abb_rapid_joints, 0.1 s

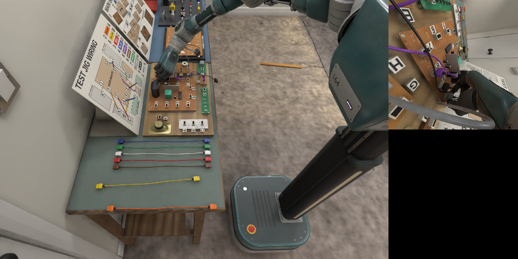R joints 68 58 -119 50 10 48 5, 585 -423 824, 67 0 -74, 0 100 0, 2, tips 14 34 124, 16 59 125, 6 43 65, -9 41 57, -21 41 52. Torso joints 775. Base. Camera 455 369 1550, -3 -57 -82, -100 3 1
MoveAbsJ [68.2,58.1,-118.8,50.2,10.4,47.7,5.4], vmax, fine, tool0;
g_MoveTo 2.3;
Set_thumb [14.2,33.7,123.9];
Set_index [16.1,58.7,125.3];
Set_middle [6.4,43.5,65.2];
Set_ring [-9.5,40.9,57.3];
Set_little [-21.2,40.5,52.2];
Set_torso [775.3];
Set_base [0.0,0.0,0.0];

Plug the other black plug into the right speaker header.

MoveAbsJ [67.7,58.0,-118.3,50.0,11.1,47.8,5.2], vmax, fine, tool0;
g_MoveTo 0.0;
Set_thumb [17.3,54.8,116.0];
Set_index [19.9,38.3,116.3];
Set_middle [6.4,44.5,63.2];
Set_ring [-10.5,41.9,56.3];
Set_little [-21.0,40.6,52.0];
Set_base [0.0,0.1,0.0];
